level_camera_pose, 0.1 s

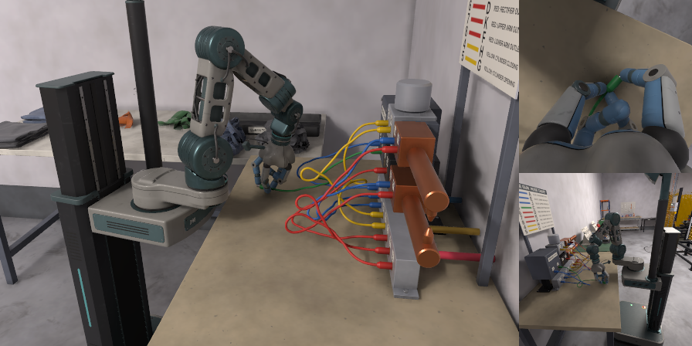R 22 570 1278, -19 97 14, 61 0 79, 3, tips 0 -10 159, 46 0 157, 0 11 157, 23 0 98. Base. Camera 601, -1 38 93, 100 2 0
R505643569481597514561500579003t500500500i500500500m500500500r500500500 B500500500

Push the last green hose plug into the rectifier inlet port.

R506644569465590527561501579000t500512494m500486492r500500501
